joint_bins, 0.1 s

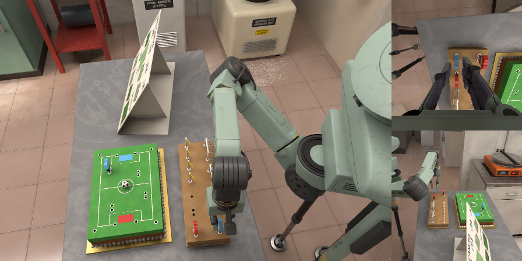R joints 41 112 -58 133 -53 96 -7, 457 165 119, 0 0 -100, 96 29 0, 24. Torso joints 615. Base. Camera 461 481 907, 12 -60 -79, -98 -20 0

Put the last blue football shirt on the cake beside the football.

128 127 125 131 125 125 129 52 128 128 128 128
